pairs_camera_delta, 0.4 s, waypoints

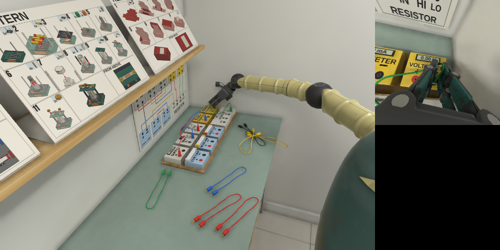R 166 -143 1705, -55 48 68, 51 -44 74, 11. Base. Camera 1647, -6 -86 -51

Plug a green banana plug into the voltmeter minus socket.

position x=+0 y=+0 z=+1 rotation rx=-0.1 ry=+0.0 rz=+0.0 grip=+15 | base forward=+0 left=+0 turn_left=+0.0
